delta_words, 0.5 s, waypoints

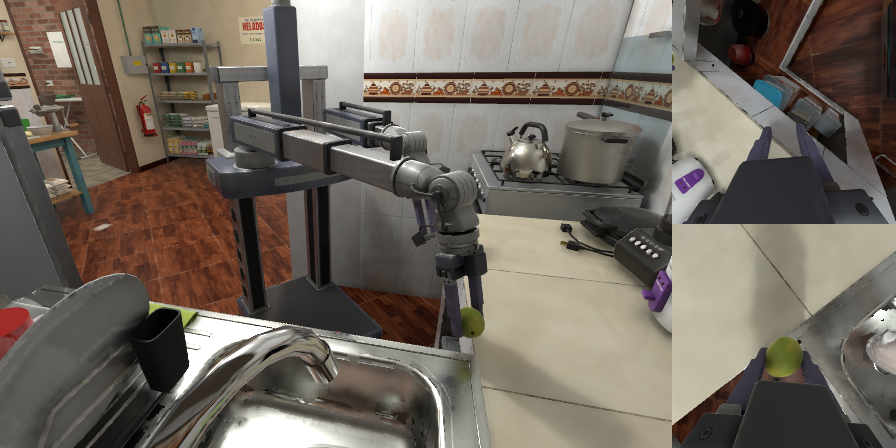R 230 420 482, 17 95 -25, -84 0 -55, 47. L 243 407 822, 18 90 -40, -37 43 82, 35. Camera 474, 0 42 91, 100 1 0

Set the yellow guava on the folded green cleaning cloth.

R left 190 up 1 away 42 cw 14 close 2 L left 1 tipaway 0
